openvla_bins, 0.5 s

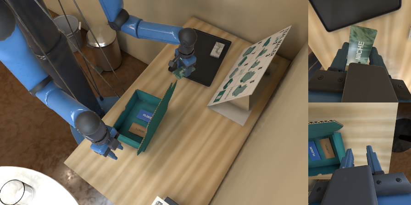R -143 186 948, 27 55 79, -45 80 -40, 32. L 142 -157 1200, 4 46 89, 56 72 -40, 50. Base. Camera 1912, -4 -47 -88

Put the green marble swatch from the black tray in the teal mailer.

128 128 128 128 128 128 87 77 153 109 130 161 188 121 128 128 128
